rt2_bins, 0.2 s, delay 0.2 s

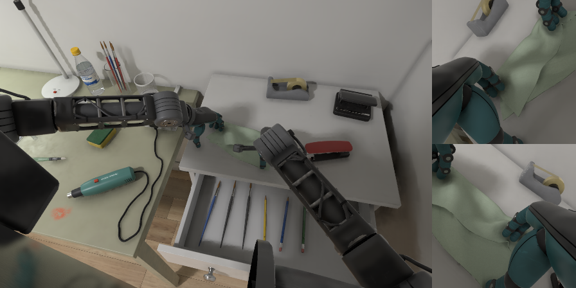R 517 -170 875, 1 1 -100, 100 0 1, 71, tips 15 7 124, 21 93 125, 5 93 124, -13 85 122. L 553 15 874, 1 0 -100, -84 55 -1, 77, tips 15 -4 124, 21 -97 124, 4 -95 124, -13 -85 122. Base. Camera 70 -158 1523, 57 17 -80, 22 -97 -5

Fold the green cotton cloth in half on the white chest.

0 128 128 128 128 128 128 145 128 130 128 128 127 128 128 126 128 128 126 128 128 128 128 128 128 128 101 128 127 128 128 131 128 128 131 128 128 128 128 128 128 128
